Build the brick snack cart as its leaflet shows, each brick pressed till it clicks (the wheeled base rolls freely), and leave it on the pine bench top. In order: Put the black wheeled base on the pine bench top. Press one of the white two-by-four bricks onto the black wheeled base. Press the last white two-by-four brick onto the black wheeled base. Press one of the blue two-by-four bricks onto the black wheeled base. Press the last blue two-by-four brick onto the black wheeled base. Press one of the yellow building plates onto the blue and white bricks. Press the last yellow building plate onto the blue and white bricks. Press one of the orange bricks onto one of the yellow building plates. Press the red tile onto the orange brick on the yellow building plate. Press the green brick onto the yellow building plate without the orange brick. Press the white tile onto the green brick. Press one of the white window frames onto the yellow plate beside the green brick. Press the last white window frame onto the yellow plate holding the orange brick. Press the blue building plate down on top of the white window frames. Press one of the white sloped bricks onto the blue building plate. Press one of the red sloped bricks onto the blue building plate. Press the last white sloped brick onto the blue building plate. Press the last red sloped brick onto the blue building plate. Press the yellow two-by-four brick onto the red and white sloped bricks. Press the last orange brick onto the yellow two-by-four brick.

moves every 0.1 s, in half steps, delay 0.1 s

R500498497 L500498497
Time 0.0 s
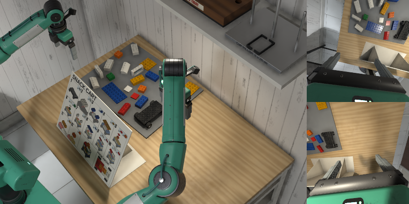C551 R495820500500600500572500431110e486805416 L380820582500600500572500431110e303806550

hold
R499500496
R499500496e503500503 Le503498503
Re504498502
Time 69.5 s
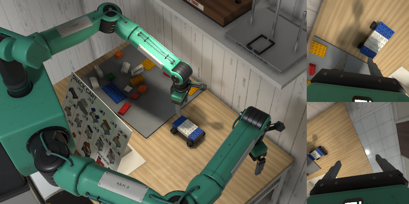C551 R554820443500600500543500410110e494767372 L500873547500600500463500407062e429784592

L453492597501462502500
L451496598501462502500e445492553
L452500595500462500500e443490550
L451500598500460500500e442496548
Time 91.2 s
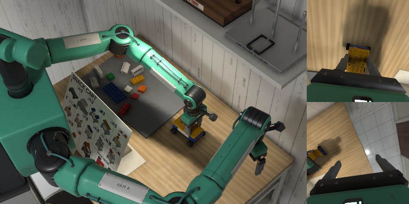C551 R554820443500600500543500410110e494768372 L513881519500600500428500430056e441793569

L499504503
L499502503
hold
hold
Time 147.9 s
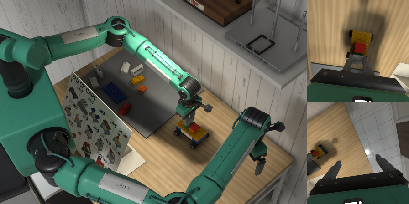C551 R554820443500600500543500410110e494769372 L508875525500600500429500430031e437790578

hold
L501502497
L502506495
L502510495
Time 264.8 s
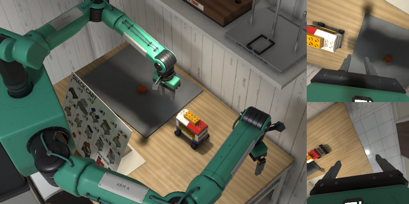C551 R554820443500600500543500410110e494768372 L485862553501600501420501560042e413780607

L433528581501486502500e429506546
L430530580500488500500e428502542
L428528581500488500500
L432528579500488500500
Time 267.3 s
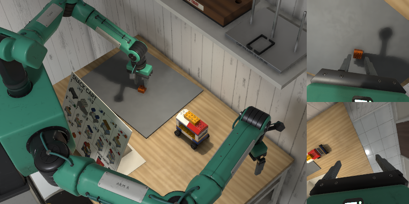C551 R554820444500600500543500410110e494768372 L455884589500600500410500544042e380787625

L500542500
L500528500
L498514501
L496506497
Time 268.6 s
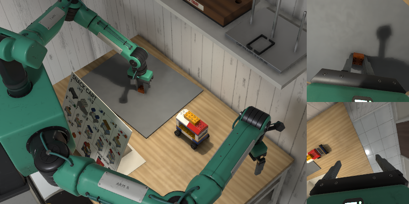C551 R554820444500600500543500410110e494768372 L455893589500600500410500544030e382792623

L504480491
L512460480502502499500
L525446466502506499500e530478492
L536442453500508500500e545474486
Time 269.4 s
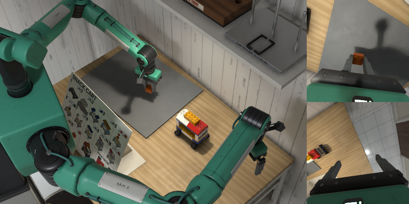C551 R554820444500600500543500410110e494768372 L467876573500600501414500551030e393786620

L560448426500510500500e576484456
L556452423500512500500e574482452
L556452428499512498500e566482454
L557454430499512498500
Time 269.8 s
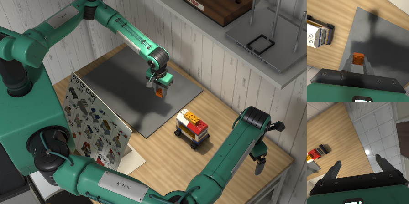C551 R554820444500600500543500410110e494768372 L480865557500600500418500558030e407782612

L556454432500510500500
L560452430500510500500
L558460431500512500500
L560464430499512498500e559488433
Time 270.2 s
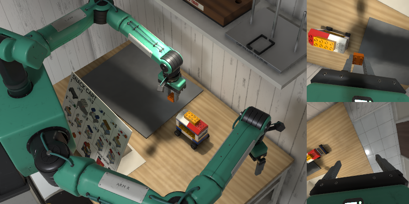C551 R554820443500600500543500410110e494768372 L495855541500600500424499565030e424779597

L563468428499512498500
L561474429501510497500
L550488438501510497500
L539500451499508498500
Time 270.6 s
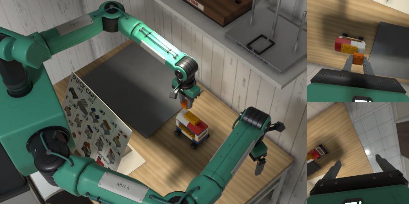C551 R554820443500600500543500410110e494768372 L507850527500600501429500570030e433777586

L522518474
L505528493
L497526504e508514489
L497520502e506506490
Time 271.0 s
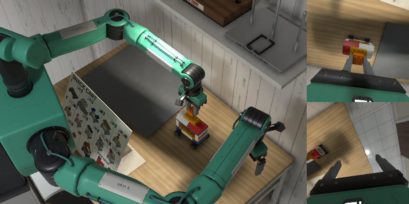C551 R554820444500600500543500410110e494768372 L512855522500600500431500572030e438781578

L497512499e506508490
L499506498
hold
hold
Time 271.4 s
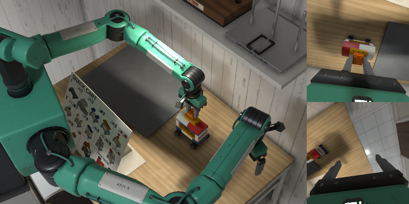C551 R554820443500600500543500410110e494768372 L512857522501600500431500572030e438781577

hold
hold
L496498500
L495498503
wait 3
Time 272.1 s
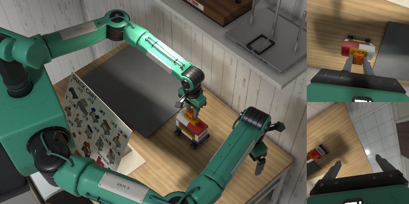C551 R554820443500600500543500410110e494768372 L512857523501600500431500572030e438781577

L497500499
L496500497
hold
hold
L497498502
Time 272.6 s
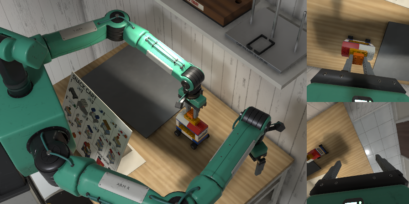C551 R554820443500600500543500410110e494768372 L511857522501600500431500572030e438782577

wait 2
L496502500
L495506498
L496506497
L496504497
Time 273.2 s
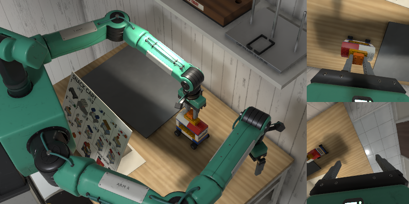C551 R554820443500600500543500410110e494768372 L511859522501600500431500572030e438782577

L497504499
hold
hold
L497500502
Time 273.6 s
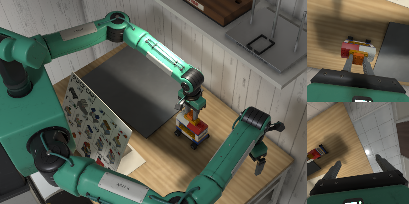C551 R554820443500600500543500410110e494768372 L511859522501600500431500572030e438783577

hold
hold
hold
L497500504
hold
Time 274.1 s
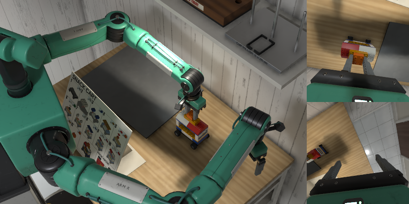C551 R554820443500600500543500410110e494768372 L511859522501600500431501572030e438783577

L499504503
L500508500
L498514501
L497518502
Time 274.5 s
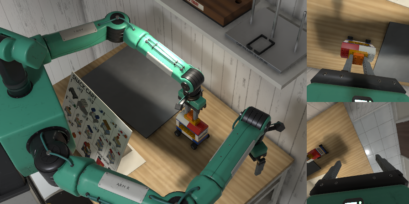C551 R554820443500600500543500410110e494768372 L511860522501600500431501572030e438783577

L497518502
hold
hold
L495508503
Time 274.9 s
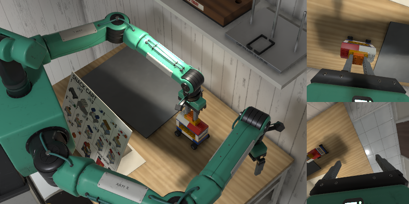C551 R554820443500600500543500410110e494768372 L511860522501600500431501572030e438784576

L495500503501502502514
L497498502501502502509
hold
hold
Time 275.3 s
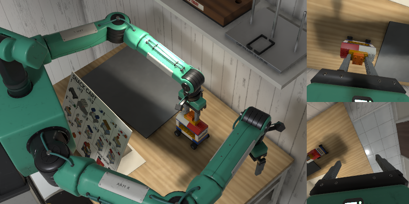C551 R554820444500600500543500410110e494768372 L511861522500600500431500573041e438784576

hold
hold
hold
L497490499
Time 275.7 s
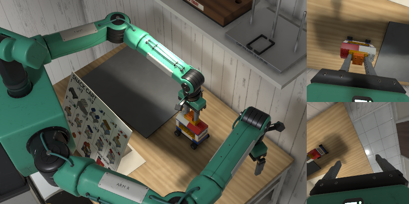C551 R554820443500600500543500410110e494768372 L511860522500600500431500573039e438784577

L497478499
L494466501
L488456507499500498540
L477442517e490466524
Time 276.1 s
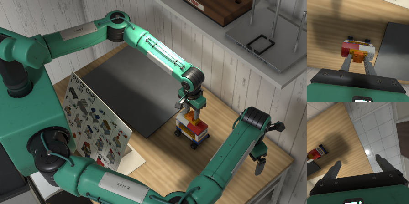C551 R554820443500600500543500410110e494768372 L511855522500600500431500573039e438780578

L467432527e483458535
L455430534e472456545
L443434538
L436438545
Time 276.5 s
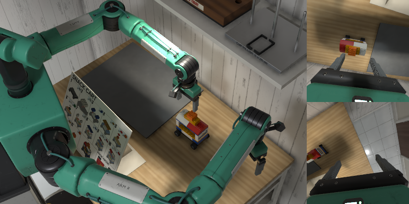C551 R554820443500600500543500410110e494768372 L505844526501600500431501573079e434773585

L436442545
L434450546
L436462545
L449484535
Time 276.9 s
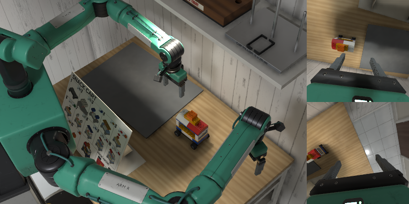C551 R554820443500600500543500410110e494768372 L490831537501600500431501573079e420765601

L462502526e476496523
L477508513501500502500e488498511
hold
hold
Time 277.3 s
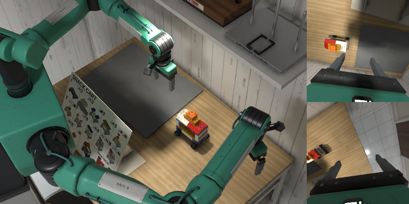C551 R554820444500600500543500410110e494768372 L484830541501600500431500573079e416765605

hold
hold
hold
hold
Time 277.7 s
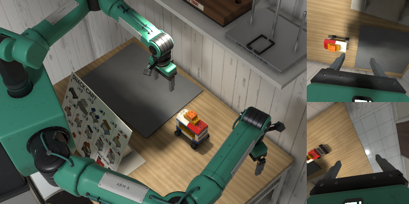C551 R554820443500600500543500410110e494768372 L484831541500600500431500573079e416765605

hold
hold
hold
hold
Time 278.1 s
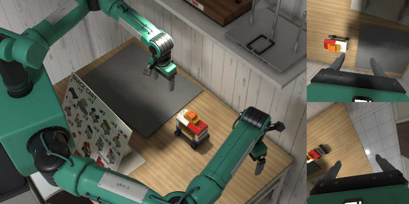C551 R554820443500600500543500410110e494768372 L484831541500600500431500573079e416765605

hold
hold
hold
hold
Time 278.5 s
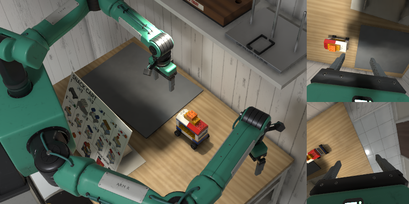C551 R554820443500600500543500410110e494768372 L484831541500600500431500573079e416765605

done
